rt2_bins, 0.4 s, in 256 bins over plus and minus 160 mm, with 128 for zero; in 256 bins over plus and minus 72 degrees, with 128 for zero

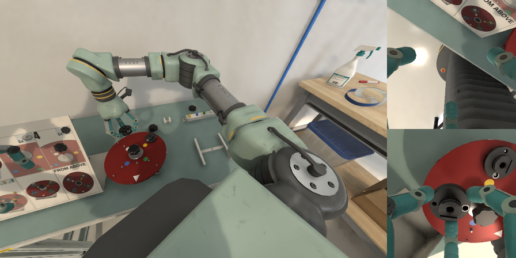R 529 -77 152, 0 -1 -100, -100 -2 0, 44, tips 0 -32 146, 25 14 147, -26 15 146. L 432 199 239, 0 0 -100, 64 -77 0, 94, tips 0 55 147, 48 -27 147, -48 -27 146. Base. Camera 87 -51 531, 51 -45 -73, -66 -75 0

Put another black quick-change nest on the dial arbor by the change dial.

0 130 147 101 128 128 128 202 128 128 128 128 128 128 128 128 128 128 128 128 128 128 128 86 128 128 128 128 128 128 128 128 128 128 128 128
